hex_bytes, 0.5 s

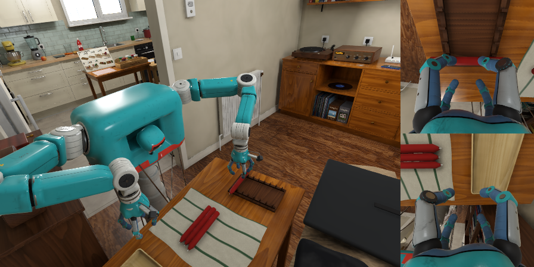R -246 589 449, 0 100 0, -99 0 -12, 63, tips 0 -38 123, 38 0 123, 0 38 123, -38 0 123. L 121 681 769, 0 100 0, 15 0 -99, 55, tips 0 34 123, 34 0 123, 0 -34 123, -34 0 123. Base. Camera 758, -5 51 86, 100 10 0

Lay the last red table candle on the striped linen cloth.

8008008008008008007F88008008008008008008008008008008008007FF80EA628148068138FF800800800800800800800800800800800800800800800
